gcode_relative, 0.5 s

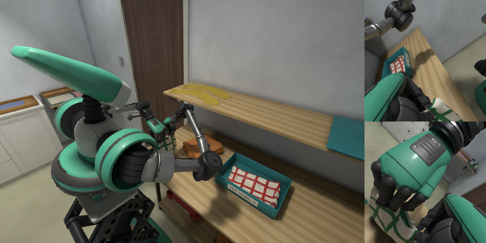R 416 23 214, 0 2 -100, -19 98 2, 0, tips 18 32 124, 21 48 125, 3 46 125, -12 47 121, -28 48 109. L 312 22 210, -1 -1 -100, -4 100 -1, 0, tips 14 -32 124, 20 -46 124, 2 -46 125, -12 -47 122, -28 -49 109. Base. Camera -138 -589 786, 63 58 -51, 67 -74 -1

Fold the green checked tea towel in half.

T1 G91 G1 X-0.4 Y-80.6 Z-43.1 A0.3 B-0.2 C0.4 S0.0
T2 G91 G1 X-0.7 Y-82.1 Z-43.1 A-0.2 B-0.1 C0.4 S0.0
